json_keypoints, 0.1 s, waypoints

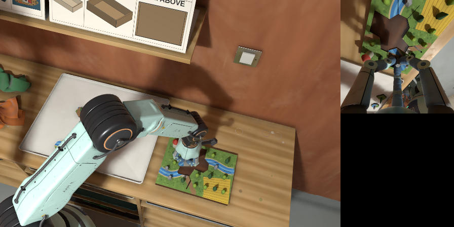R 391 -361 109, 0 0 -100, -100 6 0, 11, tips 0 -12 146, 12 8 146, -11 7 146. Base. Camera -83 -381 1200, 51 10 -85, 27 -96 4
{"arm": {"points": [391.9, -360.7, 229.3, 406.7, -361.6, 109.3, 375.9, -359.7, 109.4], "thumb": [0.0, -12.4, 145.8], "index": [12.4, 7.8, 145.7], "middle": [-11.3, 6.9, 145.9]}, "base": [0.0, 0.0, 0.000]}

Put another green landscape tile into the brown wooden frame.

{"arm": {"points": [385.9, -364.8, 229.3, 398.7, -366.8, 109.3, 371.9, -362.5, 109.4], "thumb": [0.0, 7.0, 133.9], "index": [-12.5, -6.3, 127.7], "middle": [12.8, -7.1, 128.9]}, "base": [-0.3, 0.1, -0.001]}
